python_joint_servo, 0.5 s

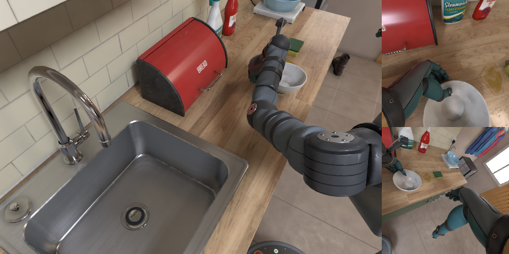R joints 122 67 -83 126 -92 99 -113, 384 -221 1192, 0 1 -100, 98 -18 -1, 96, tips 15 -12 123, 21 106 124, 4 106 125, -13 107 122, -28 104 102. L joints 57 1 -38 61 21 -81 97, 614 -8 955, 14 -59 -79, -61 -68 40, 26, tips 15 -28 124, 21 -68 125, 4 -70 125, -12 -69 122, -28 -70 109. Torso joints 778. Camera -115 477 1582, 63 -17 -76, -24 -97 2
right.servo_j([2.136, 1.161, -1.448, 2.193, -1.614, 1.720, -1.972])
right.gripper.move(0.096)
right.move_thumb(0.015, -0.012, 0.123)
right.move_index(0.021, 0.106, 0.124)
right.move_middle(0.004, 0.106, 0.125)
right.move_ring(-0.013, 0.107, 0.122)
right.move_little(-0.028, 0.104, 0.102)
left.servo_j([0.998, 0.010, -0.671, 1.059, 0.363, -1.421, 1.687])
left.gripper.move(0.026)
left.move_thumb(0.015, -0.028, 0.124)
left.move_index(0.021, -0.068, 0.125)
left.move_middle(0.004, -0.070, 0.125)
left.move_ring(-0.012, -0.069, 0.122)
left.move_little(-0.028, -0.070, 0.109)
torso.move(0.778)

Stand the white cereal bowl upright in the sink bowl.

left.gripper.move(0.012)
left.move_thumb(0.015, -0.034, 0.124)
left.move_index(0.021, -0.060, 0.125)
left.move_middle(0.004, -0.061, 0.125)
left.move_ring(-0.012, -0.059, 0.122)
left.move_little(-0.028, -0.059, 0.109)
